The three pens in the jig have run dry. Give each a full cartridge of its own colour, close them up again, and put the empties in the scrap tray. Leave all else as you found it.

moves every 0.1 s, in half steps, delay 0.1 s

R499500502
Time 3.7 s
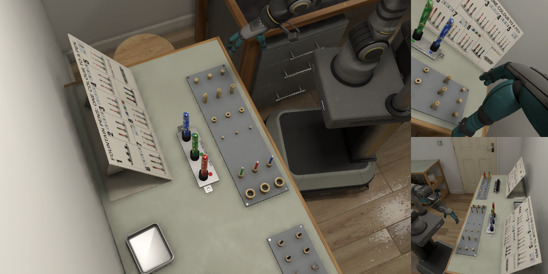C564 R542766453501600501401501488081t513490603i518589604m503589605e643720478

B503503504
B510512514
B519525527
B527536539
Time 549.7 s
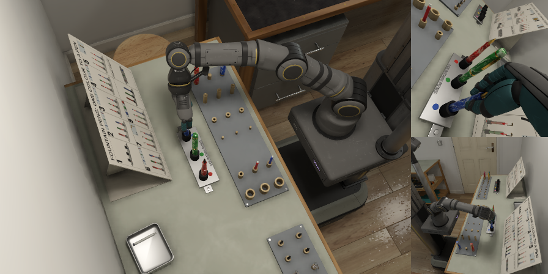C564 R497795406499600501506501400011t514528605i518551606m503551605e569759437

R502498501500614500500t499495499
R504498501500622500500t499498500i500502500
R504498501499626502500
R502498501499626502500i500499500
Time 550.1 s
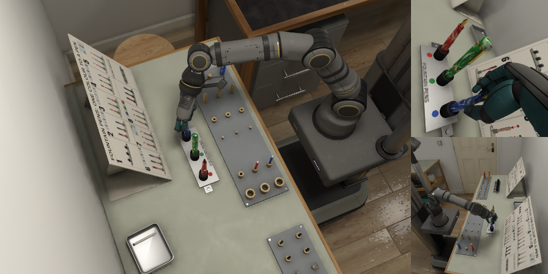C564 R498795406500600502449502414022t513522604i518557605m503556605e584744437

R501498502499626502500
R500498500499624502500
R498498499499624504500
R497498497501624504500
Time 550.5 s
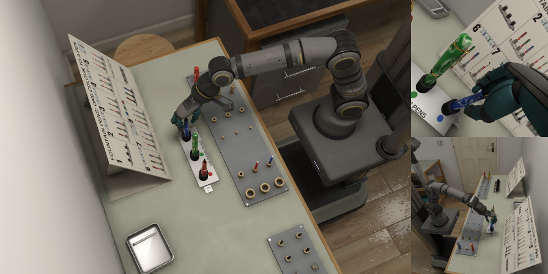C564 R499795406502600502406503466022t513522604i518556605m503556605e597737431

R496496499501626504500
R494496498503626505500
R494496500503626503500
R494498500503628503500
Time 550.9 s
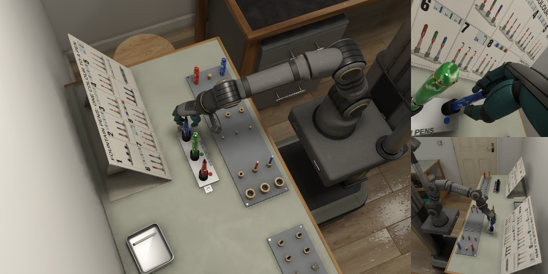C564 R499795406502600500405502532022t513522604i518556605m503556605e599737424

R496498501503628503500
R498498499504624501500
R500498500504608501500
R501498498504586499500
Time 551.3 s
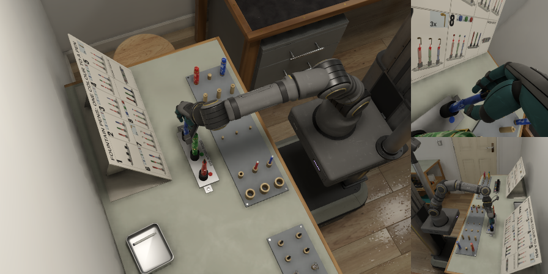C564 R498795406501600499446502584022t513522604i518556605m503556605e590744414

R501500498502554499500
R500500500502528499500
hold
R502500501500504500500
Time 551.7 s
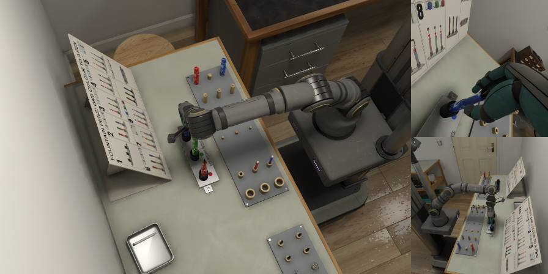C564 R498795405501600500474500596022t513522604i518556605m503556605e581753408

hold
hold
hold
Rt500502500i500498500m500497500
Rt500505500i500496500m500495500
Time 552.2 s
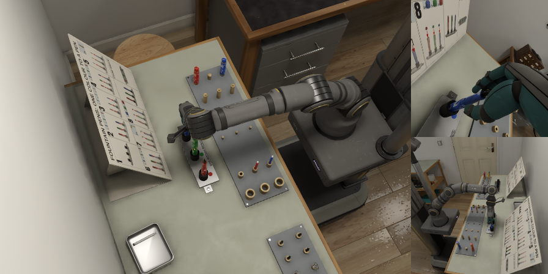C564 R498795405501600500475500597021t513522604i518556605m503556605e581753408

Ri500496500m500495500
Rt500504500i500496500m500495500
Rt500504500i500496500m500495500
Rt500504500i500496500m500495500
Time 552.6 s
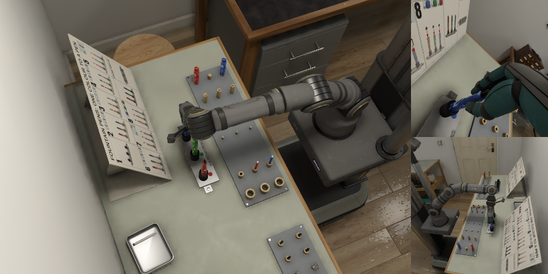C564 R498795405501600500475500597011t513527604i518551605m503550605e581753408

Rt500504500i500499500m500495500
Rt500499500m500495500
Rt500503499i500497499m500499499
Rt500508497i499493498m500499498
Rt501511497i499492498
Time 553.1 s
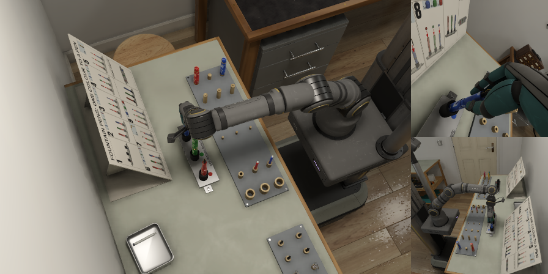C564 R498795405501600500475500597006t513529604i518550605m503546605e581753408

Rm500498499
Rt501509497
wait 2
R499500502500486500500
R498498501500470500500
R499498502500448500500
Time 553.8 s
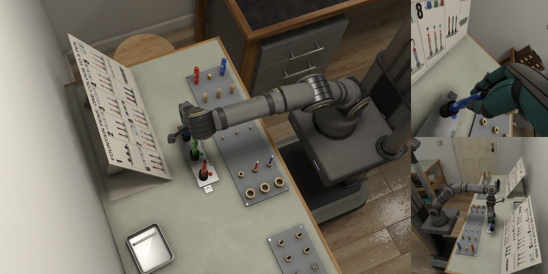C564 R498795405501600500472500596005t513530604i518549606m503546605e581753408

R500498500500430500500
R502498501500418500500
R502500501500412500500
R500500500500410500500
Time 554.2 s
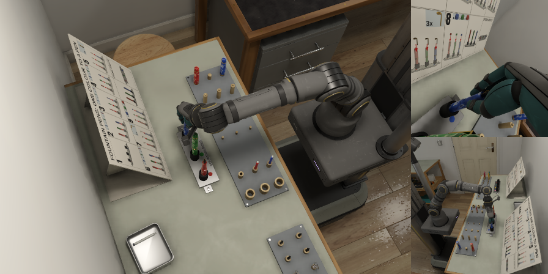C564 R498795406501600500439500579005t513530604i518549606m503546605e589745412

R500500500500410500500
R500500500500410500500
R502500501500410500500
R502500501500410500500
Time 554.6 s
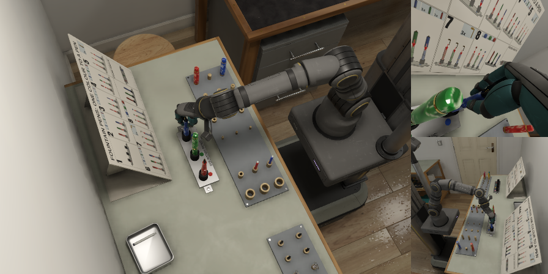C564 R498795406501600501409501541005t513530604i518549606m503546605e596738420

R502500501500410500500
R500498500500410500500t500510497i499491497m501497499
R500498500500410500500t500511496i499490496
R500498500500408500500m501496498
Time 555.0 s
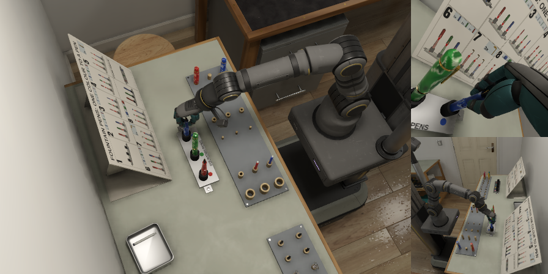C564 R499795406501600502400501494005t513531604i518549606m503546605e600736426

R500500500499410502500t501511496
R500498500499422502500
R500498500498438501500m500495498
R500496500500460500500
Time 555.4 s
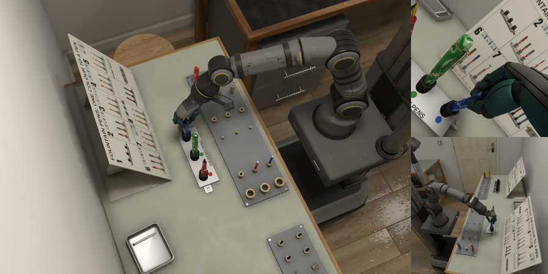C564 R498795406500600502413501450004t512531604i517549605m504547605e597737431

R499492502500478500500
hold
hold
hold
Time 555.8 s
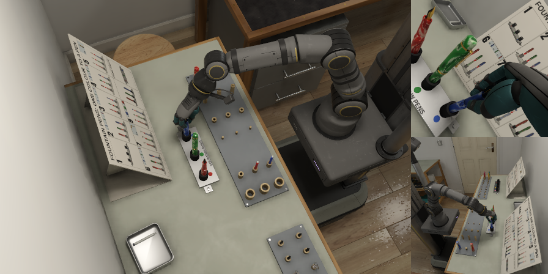C564 R498794406500600502421501439004t512530604i517549605m503546605e594738433

hold
R500500500
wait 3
R500496500
R500490500
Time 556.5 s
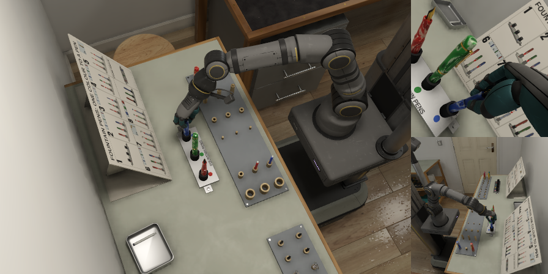C564 R499794406500600502421501439004t512530604i517549605m503546605e594738433

R500482500
R499476502
R498472499
R500468500
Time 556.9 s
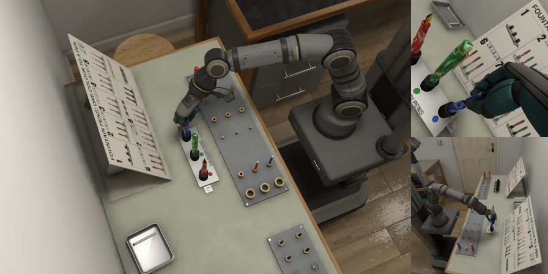C564 R499791406500600502421501439004t512530604i517549605m503546605e595738433

R509466499500504500500
R521468500500510500500
R540480500500516500500
R556494500500522500500
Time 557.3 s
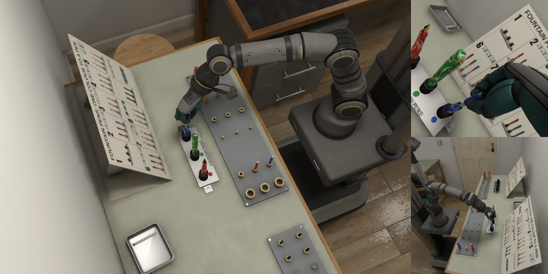C564 R500786406500600502419501441004t512530604i517549605m503546605e596737433

R567506500498524499500
R568514498500524500500
R563528498500520500500
R559540497500516500500
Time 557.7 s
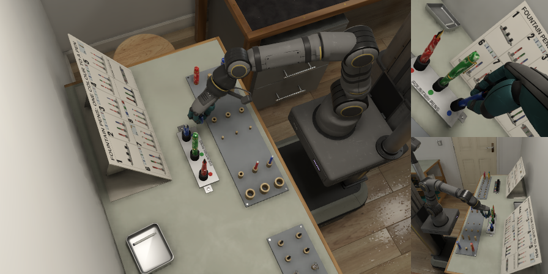C564 R510787406500600502412500452004t512530604i517549605m503546605e607733432

R556548500501512498500
R554550502501510498500
R551552503501508498500
R547552502500508500500
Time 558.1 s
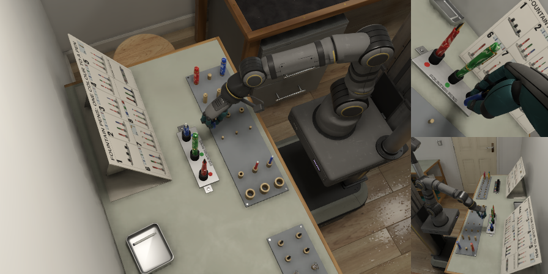C564 R519794406500600502409501458004t512530604i517549605m503546605e616732432

R539558502500506500500
R531562501
R521558500
R513550500501502498500
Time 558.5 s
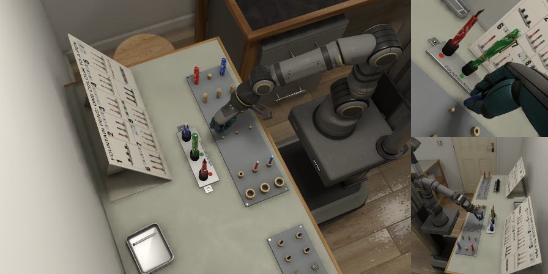C564 R526803406500600502408500461004t513530604i517548605m503546605e621732432

R506538500
R502526501
R502516501500500500500
hold
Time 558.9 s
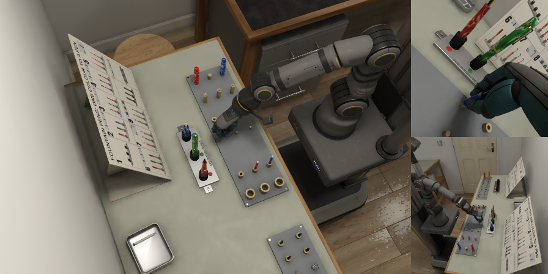C564 R527809406500600502408501462004t513530604i517548605m503546605e620732432

hold
R498500501
hold
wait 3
R500502500498500506500
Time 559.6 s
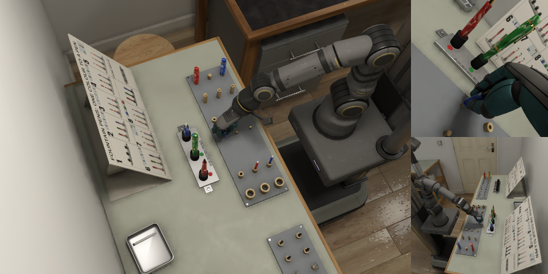C564 R527810406500600502408501461004t513530604i517548605m503546605e620732432

R499504502496500511500
R499506504
R498508506
hold
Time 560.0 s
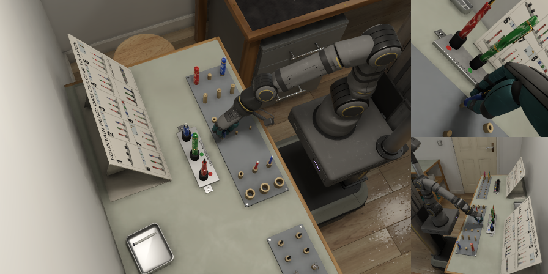C564 R527811406496600500408496462004t513530604i517548605m503546605e621732432

R498504501
hold
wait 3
R500502500
R500504500
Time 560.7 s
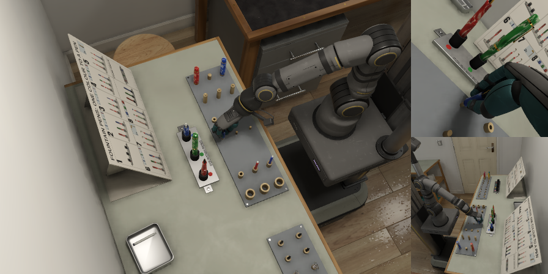C564 R527811406495600500408496461004t513530604i517548605m503546605e621732432

R500508500
R500508500
R500508500
R500508500
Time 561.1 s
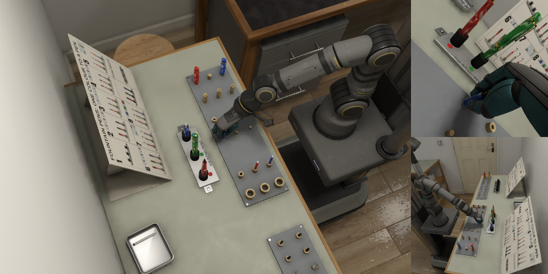C564 R527812406495600500408496461004t513530604i517548605m503546605e621732432

R500508500
R498508499
R498506499
R498506501
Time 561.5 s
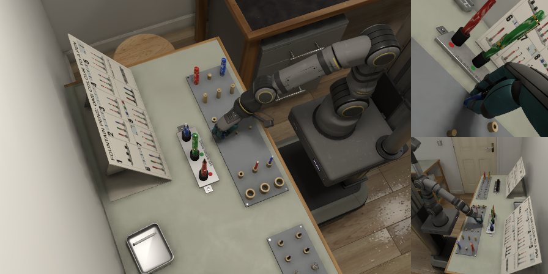C564 R527814406495600500408496461004t513530604i517548605m503546605e620732432

R499506502
R499506502t500511497i500492497m501495497
R499506502
R498506501
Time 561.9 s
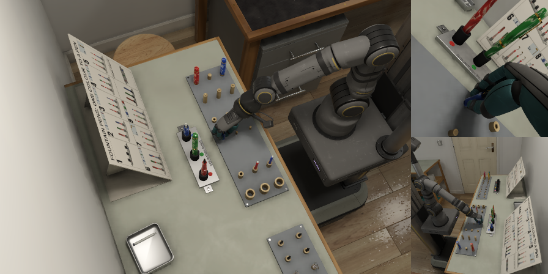C564 R527815406495600500408496461004t513530604i518548605m503546605e620732432

hold
R498500499
R500500500
hold
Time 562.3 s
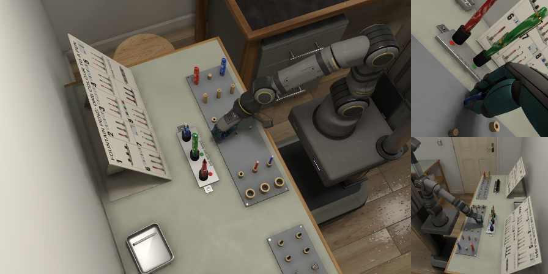C564 R527815406495600500408496461004t513530604i518548605m504546605e619732432

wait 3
Rt500510497i499494498m500495498
Rt500505499i500497499m500498499
Rt500499500i500501500m500501500
Rt500499500
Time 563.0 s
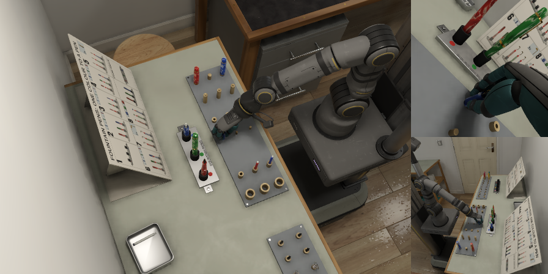C564 R527815406495600500408496461005t512530605i518548605m503547605e620732432

Rt500498500i500501500m500502500
Rt500498500i500502500m500502500
Rt500496500i500504500m500504500
Rt500491500i500511500m500512500
Ri500509500
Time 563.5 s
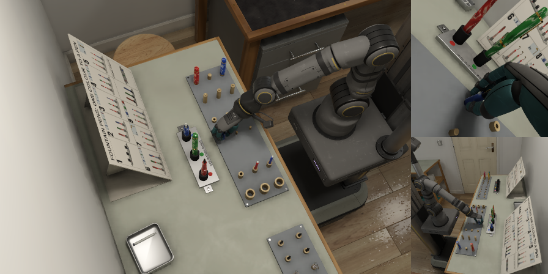C564 R527815406495600500408496461011t512527605i518551605m503550605e619732432

Ri499505500m500507500
hold
hold
hold
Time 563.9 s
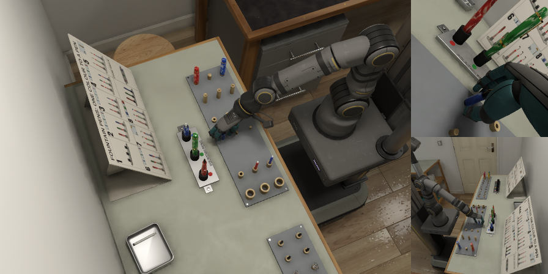C564 R527815406495600500408496461028t512519605i517559605m503560605e619732432

R498490501
R498476501501500498500
R498456501501500496500
R499436502502500494500
R498424499502500494500
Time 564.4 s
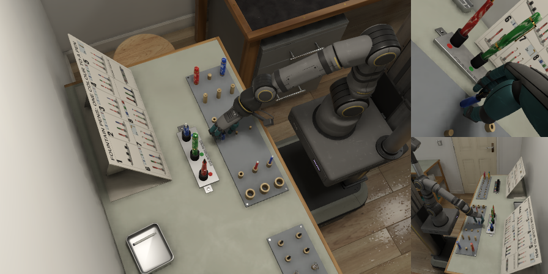C564 R527811406496600501408497461028t512519605i517559605m503560605e621732432

R494420498502500492500
R480426498
R460436500
R443448501
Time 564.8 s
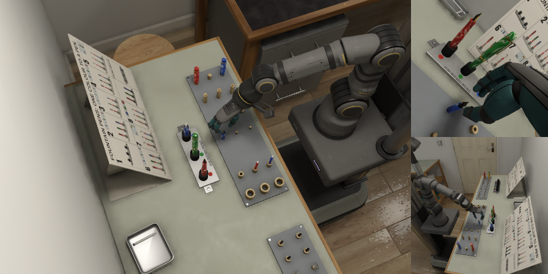C564 R526799406499600502408500461028t512519605i517559605m503560605e623732432

R434454503
R430458504
R427460505
R424470502
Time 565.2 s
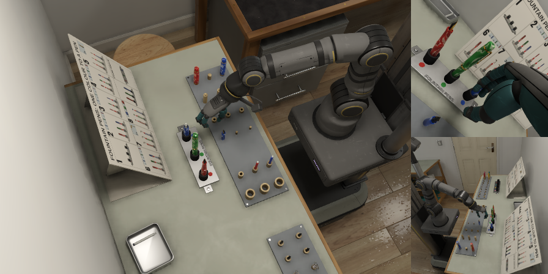C564 R516791406500600502408501461028t512519605i517559605m503560605e616732432

R421484499
R425498498
R436504497
R453506498
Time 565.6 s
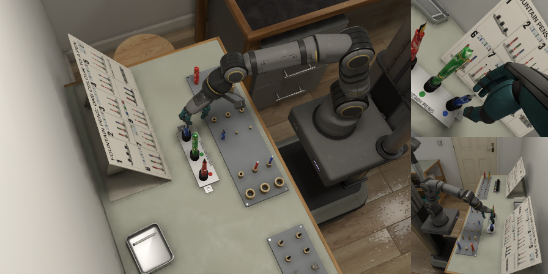C564 R504789406500600502408501461028t512519605i517559605m503560605e605734431

R465506500
R477504499
hold
R494502500
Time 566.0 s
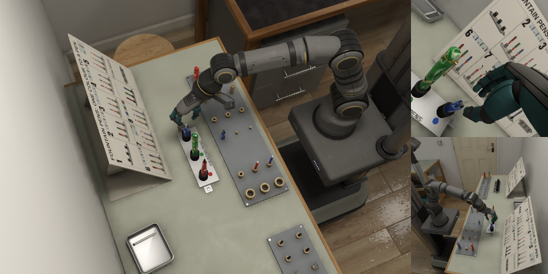C564 R498789406500600502408501461028t512519605i517559605m503560605e598736431

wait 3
Ri500501500
Rt501495501i500506502m500495497
Rt500486501i498516501m501483486
Rt500477500i496524499m501479472
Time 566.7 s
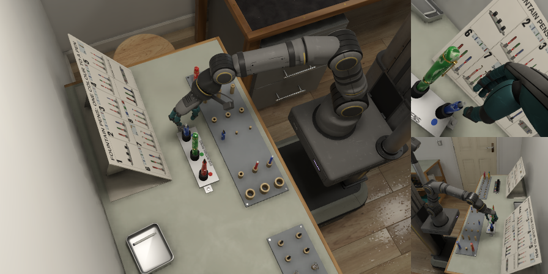C564 R498790406500600502408501461029t512518605i517561606m503559604e598736431

Rt500476498i496522497m501484466
Rm501493476
Rm501499487
Rm501500493
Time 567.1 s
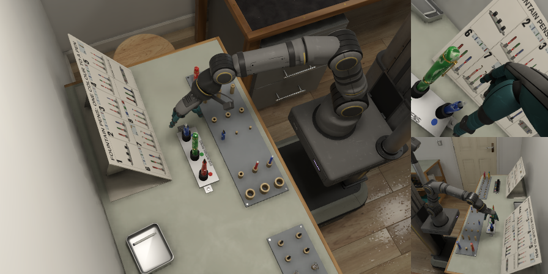C564 R498790406500600502408501461057t513493604i513587604m505537569e598736431

Rm500500496
hold
Rt500499500
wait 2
R500504500t500503501i499494501
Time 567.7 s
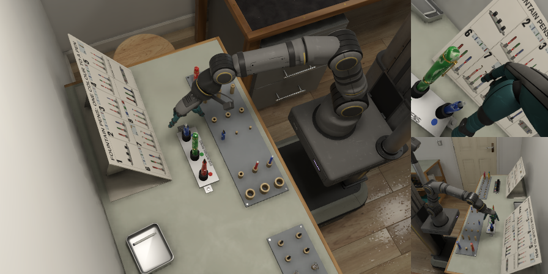C564 R498790406500600502408501461061t512489603i513589604m505537562e598736431

R499510502t500508501i499489501
R500520500t500513501i500485501
R498526499t500512500i500488500
R498530499t500511500i500488500
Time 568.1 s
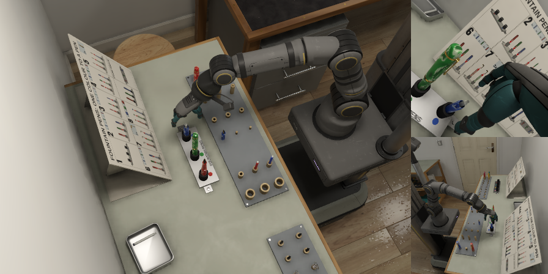C564 R498792406500600502408501461044t513500605i513575605m505537562e598736431

R498530499t500512500i500488500
R500526500t500513500i500488500
R498520499t500511500i500495500
R500514500t500503500
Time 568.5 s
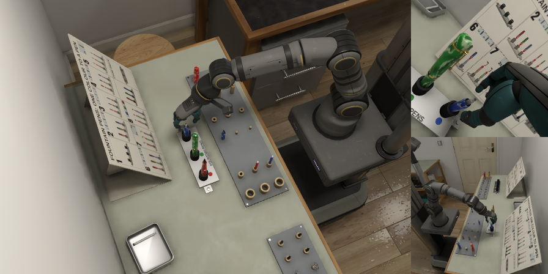C564 R498796406500600502408501461022t513514605i513561605m505537562e597737431

R499510502t500502499i500494499m500500499
R499506502t500501500i500497500m501500500
Rt500504500m500500501
Rt500501500i500499500m500500501
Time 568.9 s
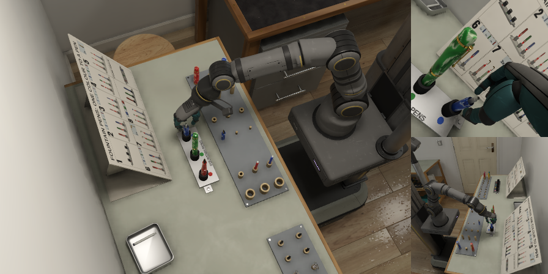C564 R498798406500600502408501461017t513517604i513558605m506536562e597737431

Rt500507499i501493499m500500499
Rt500501500i500499500m500501500
Rt500501500i500502500m499500500
Rt500500501i500499500m500500501
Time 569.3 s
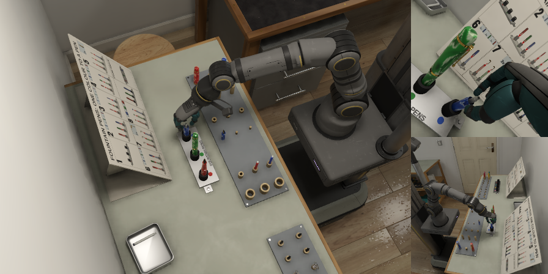C564 R498798406500600502408501461012t513521604i513555605m505537562e597737431

Rt500504500i500496500
Rt500505500
Rt500505500i500496500
Rt500504500i500496500
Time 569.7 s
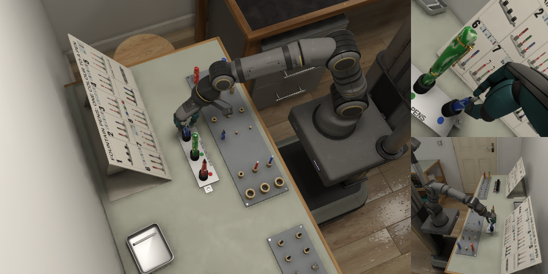C564 R498798406500600502408501461007t513524604i513552605m505537563e597737431

Rt500504500i500496500
Rt500504500i501496500
Rt500504500i501495500
Rt500504500
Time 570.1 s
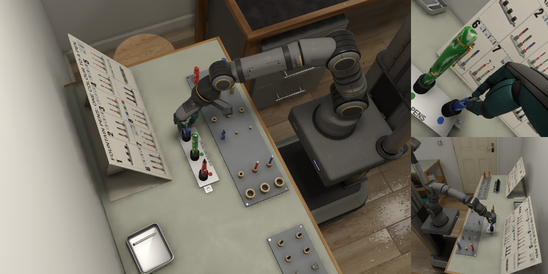C564 R498798406500600502408501461001t513529605i514548605m505537563e597737431

Rt500501500i500499500
Rt500505498i500495498m500500498
Rt501507497i501493497m500500497
Rt500508497i501493497
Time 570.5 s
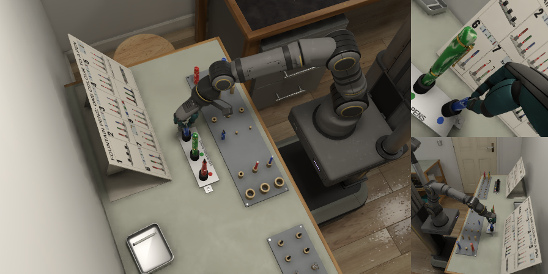C564 R498798406500600502408501461000t513530604i514546605m505537562e597737431

Ri501493498m500500497
hold
Rt501505499i501495499m500500497
Rt501504500i501496499
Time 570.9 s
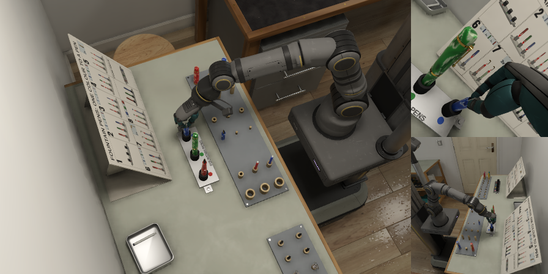C564 R498798406500600502408501461000t512531604i514546606m506537558e597737431

Rt501504499
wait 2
R500498500
R500494500
R500488500
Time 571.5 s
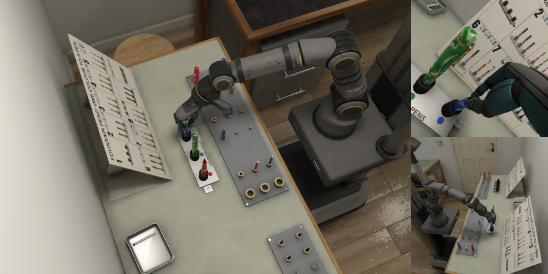C564 R498798406500600502408501461000t513530604i514546606m506537557e597737431

R500482500
R500476500
R500468500
R500462500
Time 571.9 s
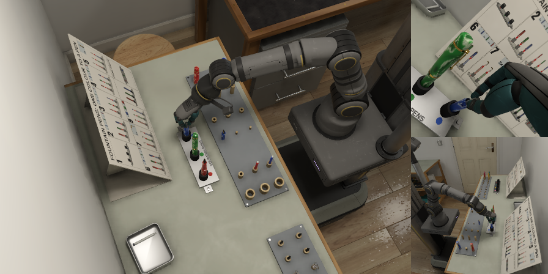C564 R498795406500600502408501461000t513530604i514546606m506537557e597737431

R500454500
R501452498
R499450498
R498454499
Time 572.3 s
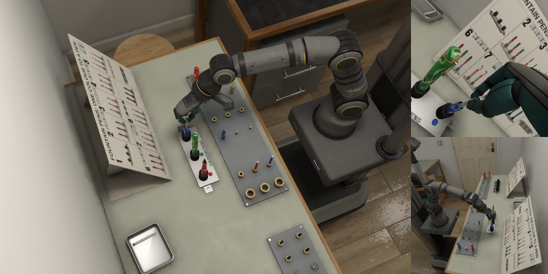C564 R498789406500600502408501461000t513530604i514546606m506537557e598736431

R496458501
R498470501
hold
hold
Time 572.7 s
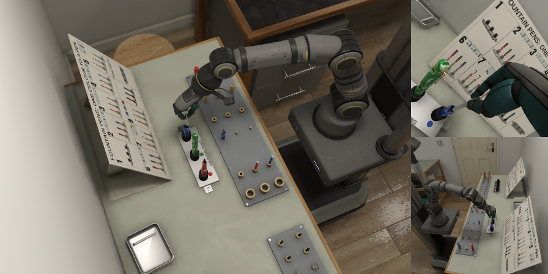C564 R498782406500600502408501461000t513531604i514546606m506537557e598736431

hold
hold
R490490493
R479478485
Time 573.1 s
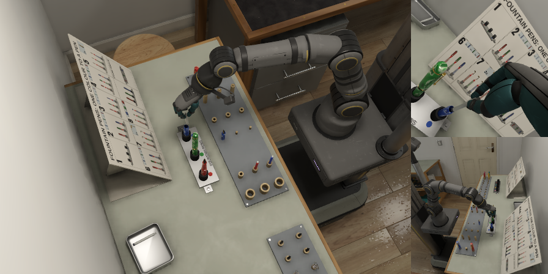C564 R498781406500600502408501461000t513531604i514546606m506537557e598736431

R467466471
R460460461
R469466444
R483474432
